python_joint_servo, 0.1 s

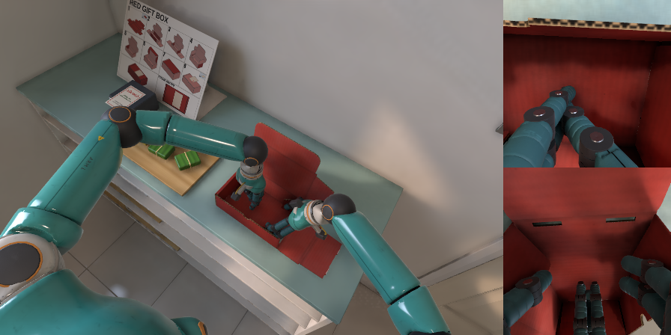R joints 95 49 -76 89 103 -56 -125, 530 -1 865, 0 52 -86, -100 0 0, 68, tips 0 -44 145, 12 42 147, -12 40 146. L joints 101 49 -81 89 91 -79 -28, 531 110 849, 0 -2 -100, 0 100 -2, 0, tips 0 -22 143, 12 -20 157, -12 -23 158. Torso joints 431. Base. Camera 158 -110 1645, 49 29 -82, 59 -80 7
right.servo_j([1.656, 0.854, -1.319, 1.561, 1.801, -0.976, -2.184])
right.gripper.move(0.068)
right.move_thumb(0.000, -0.044, 0.145)
right.move_index(0.012, 0.042, 0.147)
right.move_middle(-0.012, 0.040, 0.146)
left.servo_j([1.755, 0.860, -1.413, 1.561, 1.582, -1.381, -0.491])
left.gripper.move(0.000)
left.move_thumb(0.000, -0.022, 0.143)
left.move_index(0.012, -0.020, 0.157)
left.move_middle(-0.012, -0.023, 0.158)
torso.move(0.431)
base.move(0.000, 0.000, 0.000)

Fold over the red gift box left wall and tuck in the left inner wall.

right.servo_j([1.641, 0.891, -1.297, 1.577, 1.821, -0.981, -2.214])
right.gripper.move(0.073)
right.move_thumb(0.000, -0.047, 0.145)
right.move_index(0.012, 0.043, 0.147)
right.move_middle(-0.012, 0.044, 0.146)
left.servo_j([1.750, 0.846, -1.428, 1.550, 1.571, -1.384, -0.488])
left.move_thumb(0.000, -0.037, 0.133)
left.move_index(0.012, -0.009, 0.155)
left.move_middle(-0.012, -0.015, 0.157)
